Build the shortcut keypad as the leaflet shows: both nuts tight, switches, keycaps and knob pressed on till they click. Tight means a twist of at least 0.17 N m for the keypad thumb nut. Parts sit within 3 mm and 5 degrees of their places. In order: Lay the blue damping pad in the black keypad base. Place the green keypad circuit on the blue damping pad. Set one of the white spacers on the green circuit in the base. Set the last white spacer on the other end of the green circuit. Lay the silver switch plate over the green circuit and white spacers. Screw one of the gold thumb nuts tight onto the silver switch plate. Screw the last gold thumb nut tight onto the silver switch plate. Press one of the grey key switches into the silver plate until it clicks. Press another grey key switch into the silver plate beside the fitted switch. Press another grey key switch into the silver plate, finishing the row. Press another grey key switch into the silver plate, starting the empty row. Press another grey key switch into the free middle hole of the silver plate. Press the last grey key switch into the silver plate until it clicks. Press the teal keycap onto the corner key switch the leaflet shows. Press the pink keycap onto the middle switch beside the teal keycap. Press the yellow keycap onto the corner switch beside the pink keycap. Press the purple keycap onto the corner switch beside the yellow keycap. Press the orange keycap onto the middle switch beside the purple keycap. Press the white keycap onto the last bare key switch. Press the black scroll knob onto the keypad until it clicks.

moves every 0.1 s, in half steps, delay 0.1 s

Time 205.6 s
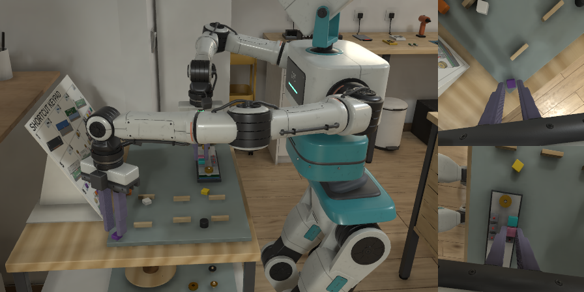C525 R486653551498600501400498494018e493579625 L438658465501600499589499453026e512589455

R502510499
R502516499
R500516500
hold
hold
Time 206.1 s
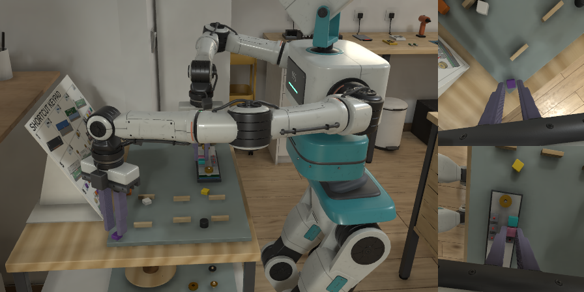C525 R486653551497600500400497494018e493579625 L438658465500600499589499453026e512589455

hold
R500510500
R500504500
R500502500
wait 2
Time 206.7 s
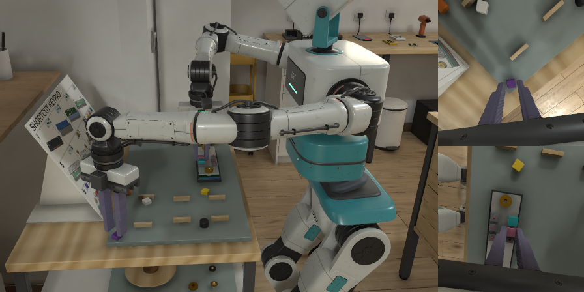C525 R486653551498600501400498494018e493579625 L438658465501600499589499454026e512589455

R500502500500500500514
R500502500500500500507
hold
hold
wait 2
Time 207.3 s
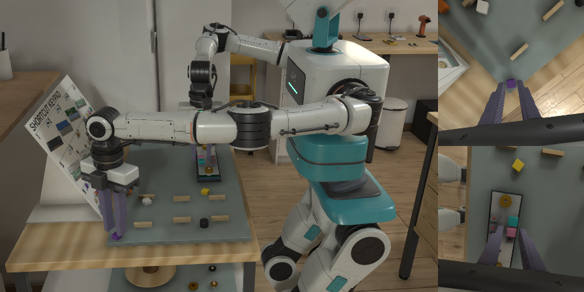C525 R486653551498600501400498494033e493580625 L438658465500600499589499454026e512589455

hold
hold
R500496500
R500490500
R500480500
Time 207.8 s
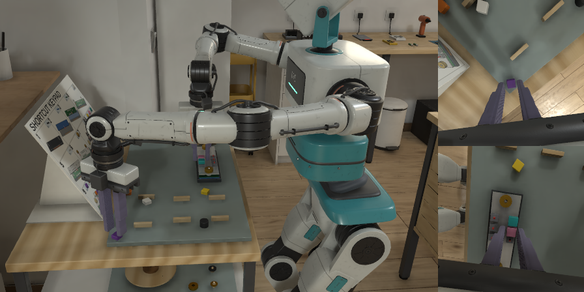C525 R486653551498600501400498494025e493579625 L438658465501600499589499453026e512589455

R500470500
R502470489500504500500
R505478471500512500500
R508486442500524500500
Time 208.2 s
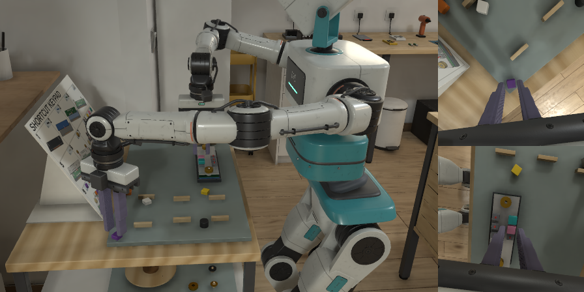C525 R486648550498600500400498495025e494577625 L438658465501600499589499453026e512589455

R510494414500534500500
R513500398500540500500
R515504395500542500500
R512510413500538500500
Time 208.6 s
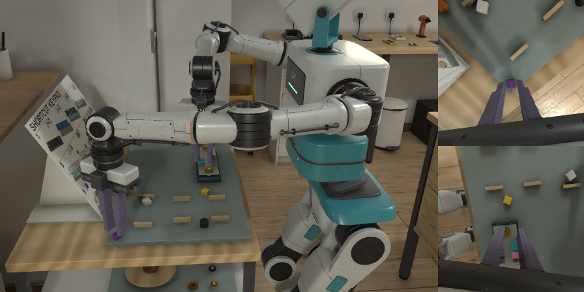C525 R488646530498600502403498523025e494575607 L438658465501600499589499454026e512589455

R508520438498528501500
R505532465498516501500
R501542485
R499544496
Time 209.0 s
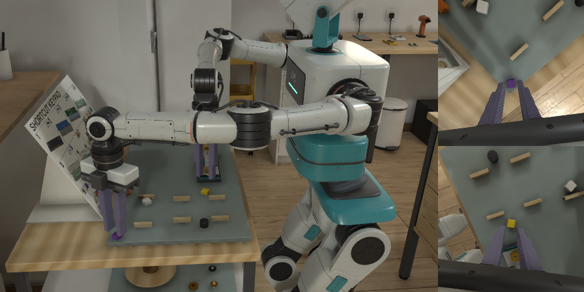C525 R490651518499600502408498540025e496578593 L438658465501600499589499454026e512589455

R500536500
R501522502
R501510502
hold
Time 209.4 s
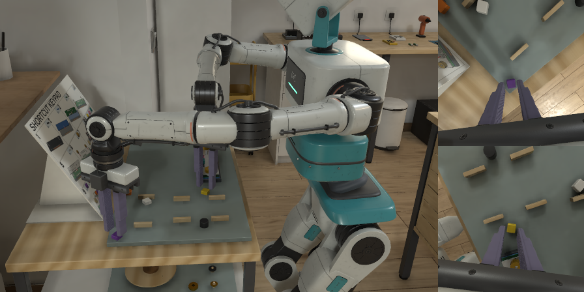C525 R490658518499600502408498540025e495582592 L438658465501600499589499453026e512589455

hold
R500510500500498500500
R500522500500496500500
R498524501
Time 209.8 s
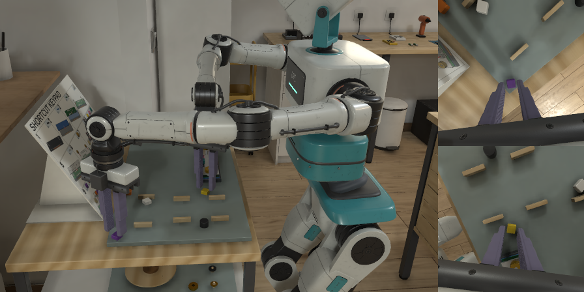C525 R490659518499600502408498539025e495582592 L438658465501600499589499453026e512589455

R498518501
R500510500
hold
hold
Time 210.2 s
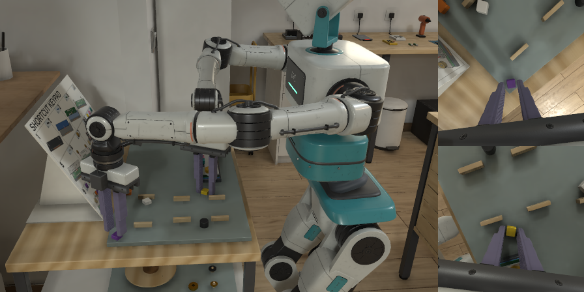C525 R490663518499600502408498538026e495584592 L438658465501600499589499454026e512589455

R500502500500500500495
hold
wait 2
R500502500500500500495
hold
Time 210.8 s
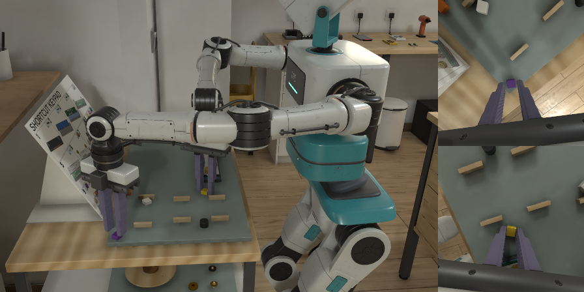C525 R490663518498600502408498538018e495584592 L438658465501600499589499454026e512589455

R500502500500500500495
hold
R500496500
R500488500
R500474500
R501462502
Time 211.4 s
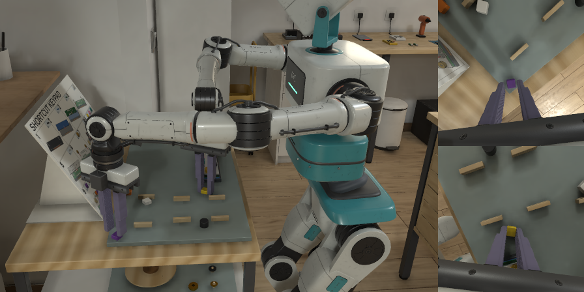C525 R490662518498600502408498538018e495584592 L438658465501600499589499454026e512589455

R501450502
R500438500
R499444509500496500500
R497466528500490500500
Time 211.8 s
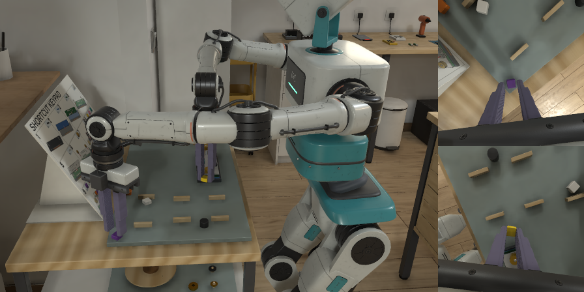C525 R490651518498600501408498538018e496578593 L438658465501600499589499454026e512589455

R492484556502482499500e493484553 L500500500
R488492582502472499500e489488580
R487498602499464498500e490496599
R487502608499462498500e496502605
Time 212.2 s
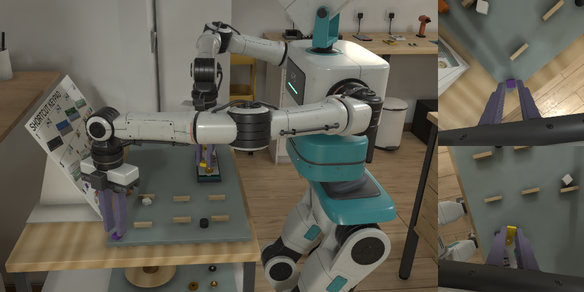C525 R489645530498600501403497525018e494575605 L438658465501600499589499453026e512589455

R487506602502466499500e502508592
R489512584504472499500
R491516560502480499500
R495518534502488499500
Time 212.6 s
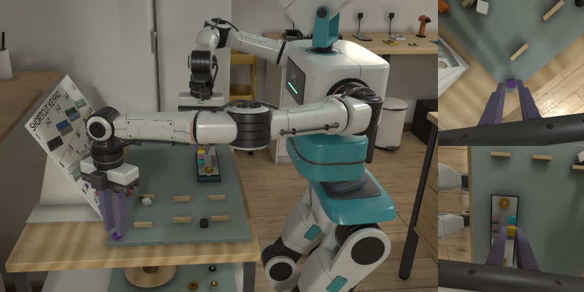C525 R486647552498600500400498499018e494576626 L438658465501600499589499453026e512589455

R499516515502494499500
hold
hold
hold
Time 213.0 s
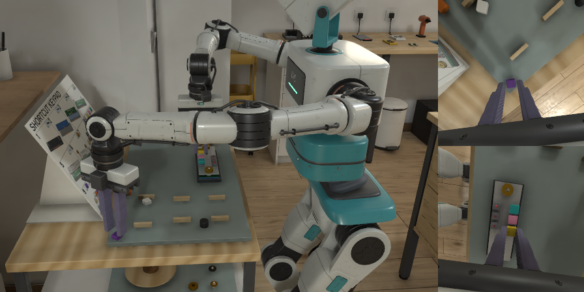C525 R485650557498600501400498493018e495578631 L438658465501600499589499454026e512589455

R500506500
R500512500
R500514500
R500510500
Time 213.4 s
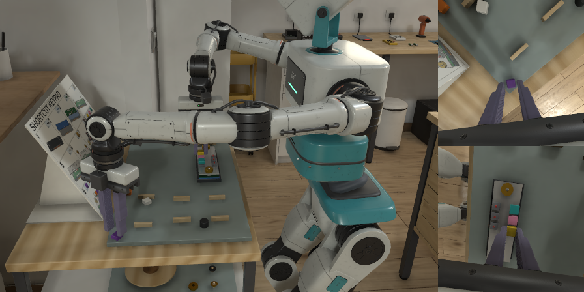C525 R485651557498600501400498493018e495578630 L438658465501600499589499454026e512589455

R500506500
R497502499
R499502498
R501500497
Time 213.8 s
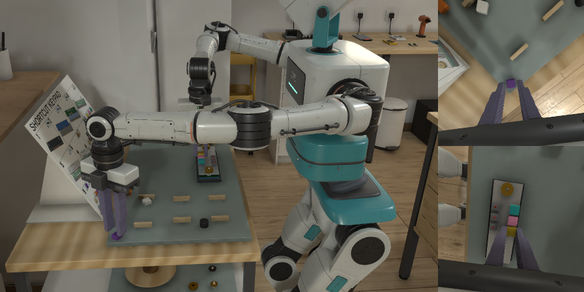C525 R485652557498600501400498493018e494579630 L438658465500600499589499453026e512589455

R502500499
R503500501
R501500502
R499500503
